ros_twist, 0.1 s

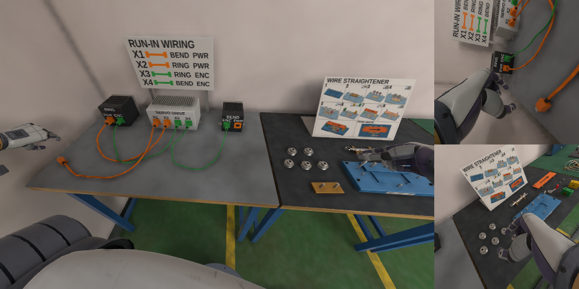R 514 -307 221, 37 60 -71, 70 -68 -21, 23, tips 15 20 124, 15 73 125, 6 43 74, -10 40 66, -22 39 60. L 325 804 121, 35 50 -80, -90 41 -14, 24, tips 15 -20 124, 15 -74 126, 6 -43 74, -10 -41 66, -21 -38 59. Base. Head 17 46. Camera 127 24 542, 67 21 -72, 29 -96 0

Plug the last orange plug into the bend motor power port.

right_twist: {linear: {x: 0.000, y: 0.000, z: 0.000}, angular: {x: 0.00, y: 0.00, z: 0.00}}
right_gripper: {position: 0.023}
right_thumb: {thumb_x: 0.000, thumb_y: 0.000, thumb_z: 0.000}
right_index: {index_x: 0.000, index_y: 0.000, index_z: 0.000}
right_middle: {middle_x: 0.000, middle_y: 0.000, middle_z: 0.000}
right_ring: {ring_x: 0.000, ring_y: 0.000, ring_z: 0.000}
right_little: {little_x: 0.000, little_y: 0.000, little_z: 0.000}
left_twist: {linear: {x: -0.046, y: 0.037, z: 0.016}, angular: {x: 0.24, y: 0.09, z: -0.04}}
left_gripper: {position: 0.024}
left_thumb: {thumb_x: 0.000, thumb_y: 0.000, thumb_z: 0.000}
left_index: {index_x: 0.000, index_y: 0.000, index_z: 0.000}
left_middle: {middle_x: 0.000, middle_y: 0.000, middle_z: 0.000}
left_ring: {ring_x: 0.000, ring_y: 0.000, ring_z: 0.000}
left_little: {little_x: 0.000, little_y: 0.000, little_z: 0.000}
cmd_vel: {linear: {x: 0.000, y: 0.000}, angular: {z: 0.00}}
head: {pan: 0.00, tilt: 0.00}
